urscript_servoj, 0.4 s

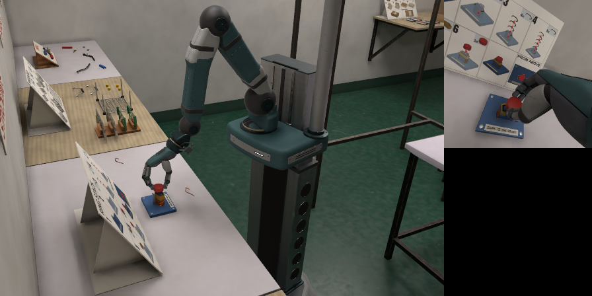R joints 15 26 146 -32 22, 457 -81 88, 15 19 -97, 84 -54 3, 28, tips 15 23 124, 21 66 125, 4 67 125. Torso joints 705. Base. Camera 1105 1023 916, -57 -67 -47, -77 64 2
servoj([0.2678, 0.4462, 2.5413, -0.5547, 0.3814])
rq_move(180)
set_thumb([0.015, 0.023, 0.124])
set_index([0.021, 0.066, 0.125])
set_middle([0.004, 0.067, 0.125])
set_torso([0.705])
set_base([0.000, 0.000, 0.0000])

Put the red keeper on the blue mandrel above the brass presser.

servoj([0.2678, 0.4788, 2.5351, -0.5817, 0.3817])
rq_move(219)
set_thumb([0.016, 0.037, 0.121])
set_index([0.021, 0.057, 0.124])
set_middle([0.004, 0.063, 0.123])
set_base([0.000, 0.000, -0.0002])
